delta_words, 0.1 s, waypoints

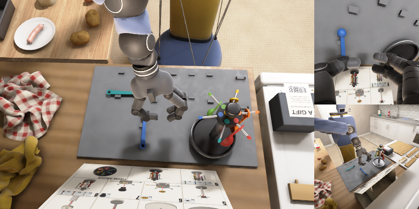R -12 612 213, 19 92 -33, 98 -17 9, 26, tips 0 -25 158, 15 23 160, -15 23 160. Base. Camera 1555, -5 92 38, 100 5 0

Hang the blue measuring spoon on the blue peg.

R left 47 down 21 near 22 tipaway 15 cw 6 tipleft 13 open 1i500501500m500500500 B500500500
